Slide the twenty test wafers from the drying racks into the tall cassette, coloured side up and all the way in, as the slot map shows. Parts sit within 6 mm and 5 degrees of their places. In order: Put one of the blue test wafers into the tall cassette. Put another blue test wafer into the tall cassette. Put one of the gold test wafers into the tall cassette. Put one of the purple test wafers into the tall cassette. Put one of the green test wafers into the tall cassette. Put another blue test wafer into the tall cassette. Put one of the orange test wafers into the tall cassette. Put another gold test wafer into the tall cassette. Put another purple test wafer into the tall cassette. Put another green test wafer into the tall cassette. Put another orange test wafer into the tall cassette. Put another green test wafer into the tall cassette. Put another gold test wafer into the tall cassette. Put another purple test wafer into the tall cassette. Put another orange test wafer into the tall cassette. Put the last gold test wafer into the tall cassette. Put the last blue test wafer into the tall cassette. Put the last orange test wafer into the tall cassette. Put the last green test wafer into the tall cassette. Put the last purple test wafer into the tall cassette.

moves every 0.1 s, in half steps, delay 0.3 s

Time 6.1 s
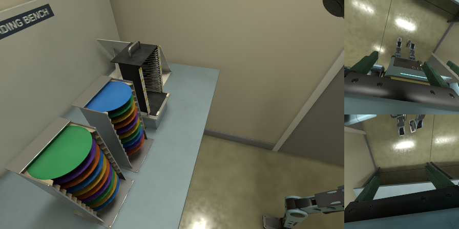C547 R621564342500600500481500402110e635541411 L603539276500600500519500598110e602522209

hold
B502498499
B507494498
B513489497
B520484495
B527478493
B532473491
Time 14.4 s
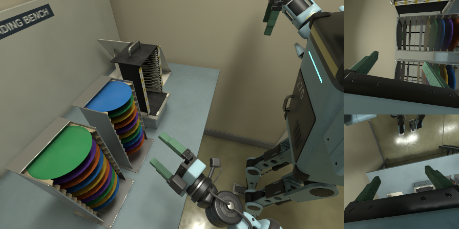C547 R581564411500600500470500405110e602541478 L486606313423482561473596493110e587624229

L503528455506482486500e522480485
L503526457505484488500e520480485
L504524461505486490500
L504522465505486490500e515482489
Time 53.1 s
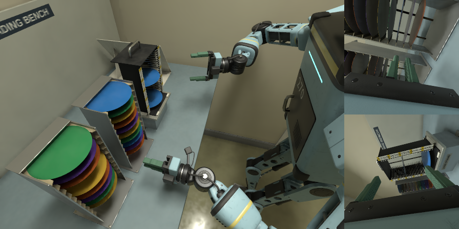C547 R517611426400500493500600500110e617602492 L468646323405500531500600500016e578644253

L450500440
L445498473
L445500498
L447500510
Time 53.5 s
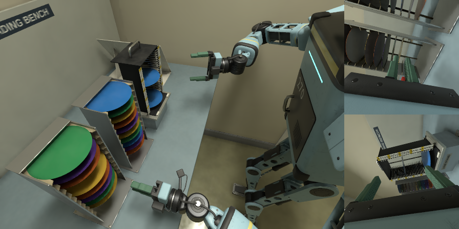C547 R517611426400500493500600500110e617602492 L460647304405500531500600500016e578641249

L454498512
L464496511
L475498508
L489500506
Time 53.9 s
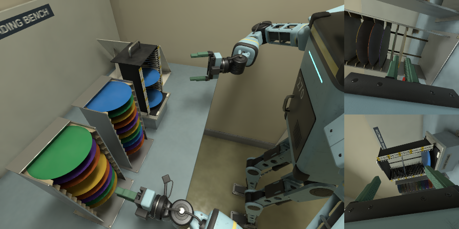C547 R517611426400500493500600500110e617602492 L448646303405500531500600500016e569641255

hold
hold
hold
L500500500500500500484
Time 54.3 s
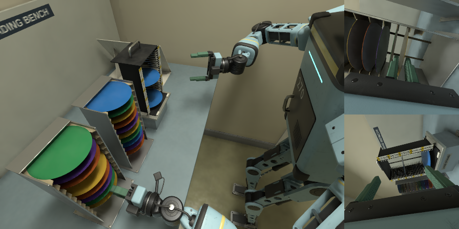C547 R517611426400500493500600500110e617602492 L443646304405500531500600500016e567641257

hold
hold
hold
hold
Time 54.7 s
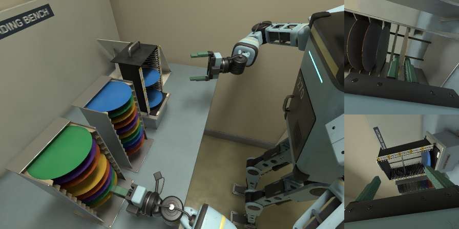C547 R517611426400500493500600500110e617602492 L443646304405500531500600500000e567641257

L506496498
L515496495
L528498489
L541500485
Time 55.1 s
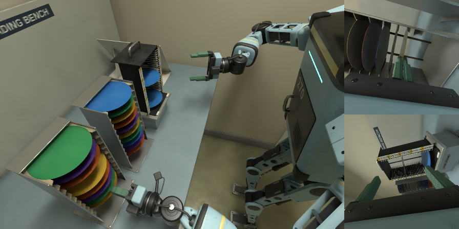C547 R517611426400500493500600500110e617602492 L444646304405500531500600500000e567640256

L549500482e539496465
L551502482
L554498479
L562498476
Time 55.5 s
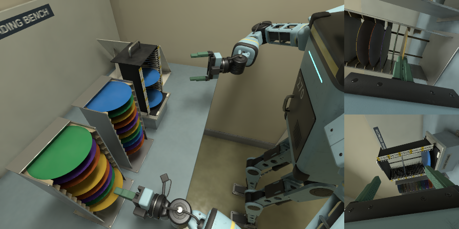C547 R517611426400500493500600500110e617602492 L452646301405500531500600500000e573640250

L568498476
L573500477
L576500487
L574502502
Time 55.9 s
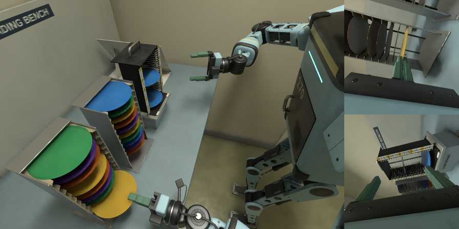C547 R517611426400500493500600500110e617602492 L465646296405500531500600500000e585639242

L570504528
L561504554
L549500577e507514515
L539498590
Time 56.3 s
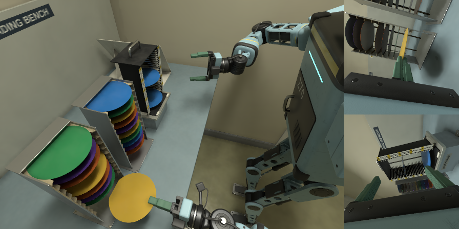C547 R517611426400500493500600500110e617602492 L481646297405500531500600500000e599639239

L531496597
L527498600
L528496602
L532496601
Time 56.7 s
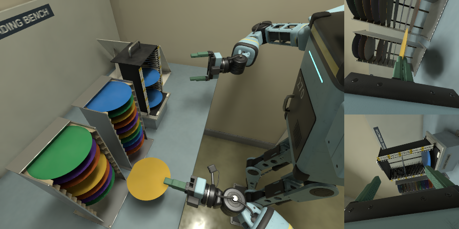C547 R517611426400500493500600500110e617602492 L491646315405500530500600500000e598644245

L531496599
L529496598
L531494597e492530576
L533494599
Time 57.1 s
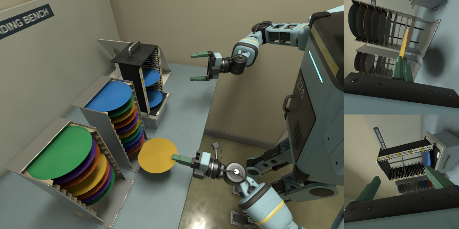C547 R517611426400500493500600500110e617602492 L497645337405500530500600500000e596653260

L531494599
L529496600
L531496597
L532496595
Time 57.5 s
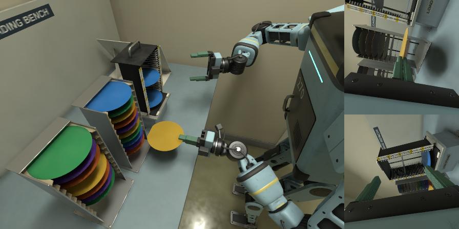C547 R517611426400500493500600500110e617602492 L504644359405500530500600500000e596659278

L530498595
L527500599e499500582
L515502594e481494573
L497502583
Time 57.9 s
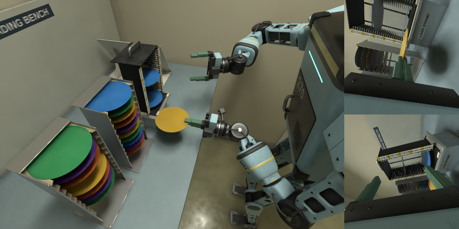C547 R517611426400500493500600500110e617602492 L510643380405500530500600500000e598661297

L467502561
L446504540e452484540
L439502526
L447502517
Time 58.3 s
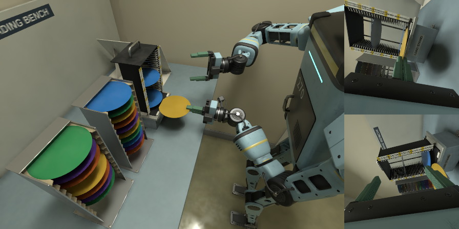C547 R517611426400500493500600500110e617602492 L509644397405500530500600500000e593659312

L464500511
L479498507
hold
L498502501
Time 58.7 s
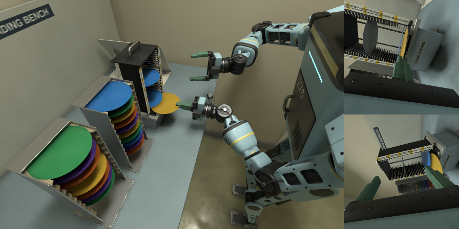C547 R517611426400500493500600500110e617602492 L499644401405500530500600500000e586657316

L500502500
hold
hold
L498500501
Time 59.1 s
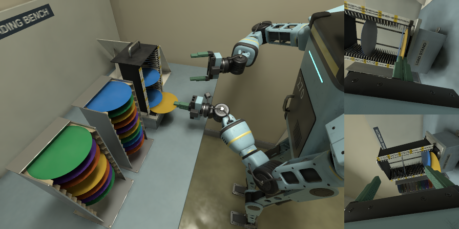C547 R517611426400500493500600500110e617602492 L497644402405500531500600500000e584656317

L492500502
L485498507
L478498511
L471498513
L466500513
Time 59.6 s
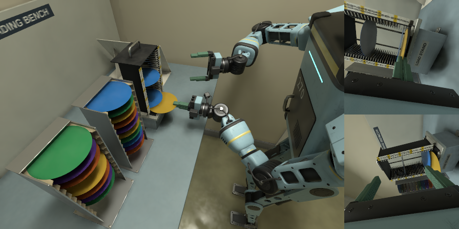C547 R517611426400500493500600500110e617602492 L496644402405500531500600500000e583656318

L466500511
L468500510
L471500509
L475502508
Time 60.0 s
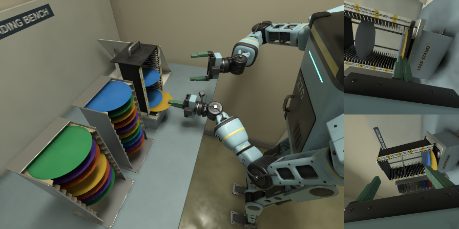C547 R517611426400500493500600500110e617602492 L489644405405500531500600500000e579654321

L483502505
L489500504
L495500504
hold
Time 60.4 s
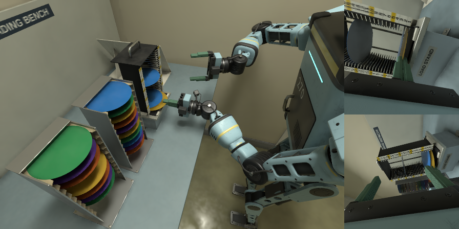C547 R517611426400500493500600500110e617602492 L483644407405500531500600500000e575651323

L500500500
hold
L500500500500500500514
L500500500500500500508
L502502499
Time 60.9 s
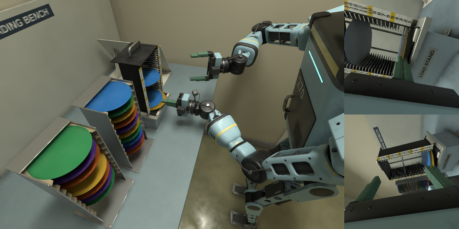C547 R517611426400500493500600500110e617602492 L482644407405500531500600500000e574650324

L508502498
L513500496
L519500494
L520500491
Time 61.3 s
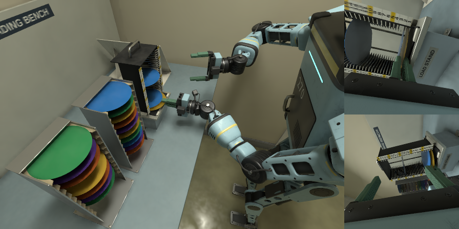C547 R517611426400500493500600500110e617602492 L482644407405500531500600500006e574650324

L519500494
L513498496
L508494498
L504492499
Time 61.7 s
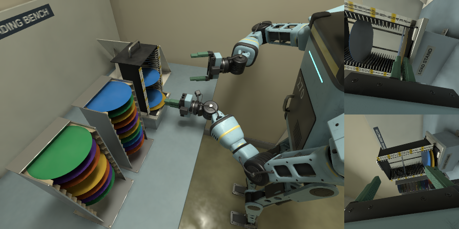C547 R517611426400500493500600500110e617602492 L487644406405500531500600500006e577652322

hold
hold
hold
L498500501
